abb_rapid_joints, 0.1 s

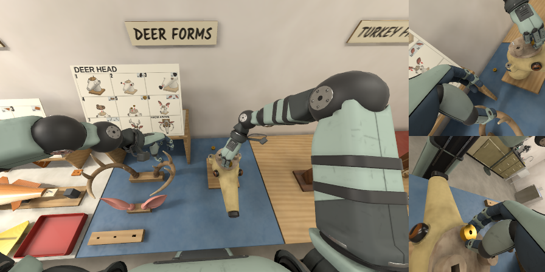R joints 131 7 4 95 -35 -58 -109, 429 -121 238, 0 0 -100, -70 72 0, 14, tips 6 26 103, 19 54 105, 7 52 105, -8 36 47. L joints 148 52 51 134 40 -6 -25, 412 120 352, -11 -24 -97, -90 43 0, 41, tips 13 -13 105, 20 -66 105, 5 -66 105, -8 -34 55. Torso joints 839. Base. Head -3 48. Camera 135 1 750, 66 -4 -75, -5 -100 0
T_ROB_R: MoveAbsJ [130.6,7.0,4.0,95.3,-35.2,-57.7,-108.7], vmax, fine, tool0;
T_ROB_R: g_MoveTo 14.3;
T_ROB_R: Set_thumb [6.3,25.8,103.4];
T_ROB_R: Set_index [18.9,53.8,105.0];
T_ROB_R: Set_middle [6.6,51.6,105.0];
T_ROB_R: Set_ring [-8.3,35.8,47.3];
T_ROB_L: MoveAbsJ [147.8,51.5,50.5,133.8,40.4,-5.9,-25.0], vmax, fine, tool0;
T_ROB_L: g_MoveTo 40.6;
T_ROB_L: Set_thumb [12.6,-12.5,104.8];
T_ROB_L: Set_index [19.6,-65.7,105.4];
T_ROB_L: Set_middle [4.9,-65.8,105.0];
T_ROB_L: Set_ring [-8.3,-34.2,54.9];
Set_torso [838.8];
Set_base [0.0,0.0,0.0];
Set_head [-3.1,48.2];

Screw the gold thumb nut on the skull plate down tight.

T_ROB_R: MoveAbsJ [131.9,8.3,3.4,97.7,-34.4,-55.1,-107.0], vmax, fine, tool0;
T_ROB_R: g_MoveTo 0.2;
T_ROB_R: Set_thumb [21.3,56.8,88.4];
T_ROB_R: Set_index [17.5,38.1,98.8];
T_ROB_R: Set_middle [4.1,33.2,95.2];
T_ROB_R: Set_ring [-8.3,35.8,47.2];
T_ROB_L: MoveAbsJ [148.0,51.5,50.6,134.1,40.5,-5.8,-24.7], vmax, fine, tool0;
T_ROB_L: Set_thumb [12.1,-12.4,104.9];
T_ROB_L: Set_index [19.4,-66.2,104.9];
T_ROB_L: Set_middle [4.9,-65.6,105.0];
T_ROB_L: Set_ring [-8.4,-34.2,55.0];
